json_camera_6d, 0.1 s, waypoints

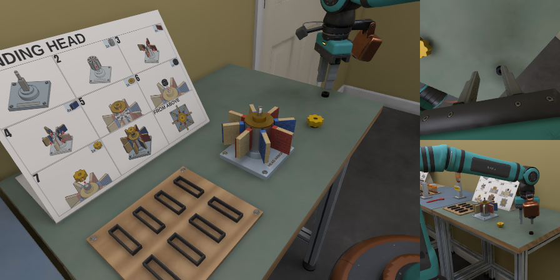R 323 -165 796, 3 81 58, -9 -58 81, 42. Camera 408, -4 -81 -59
{"arm": {"position": [0.323, -0.165, 0.796], "rotation": [-0.996, 0.078, -0.051, -0.087, -0.577, 0.812], "gripper": 0.042}}

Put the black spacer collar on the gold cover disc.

{"arm": {"position": [0.344, -0.162, 0.825], "rotation": [-0.994, 0.093, -0.050, -0.095, -0.583, 0.807], "gripper": 0.042}}
